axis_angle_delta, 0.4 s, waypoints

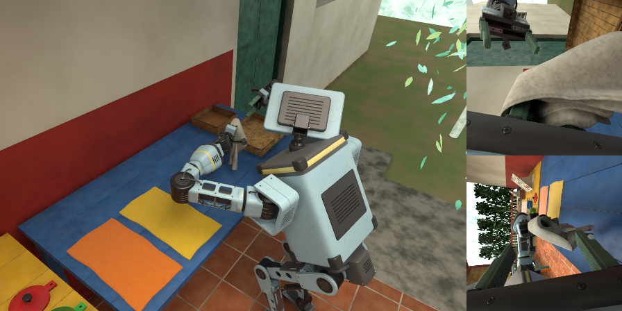R 558 -148 289, -5 95 -31, 37 -27 -89, 90. L 544 -22 236, 50 -86 -10, 14 19 -97, 31. Base. Camera -439 1012 1090, 56 -59 -59, -70 -71 5

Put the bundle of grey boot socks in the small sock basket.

right position: 0.0 0.4 -0.4; gripper: 9.5
left position: 0.0 0.0 0.2; rotation: -0.41 0.91 0.06 16.8
base: 0.0 0.0 0.0
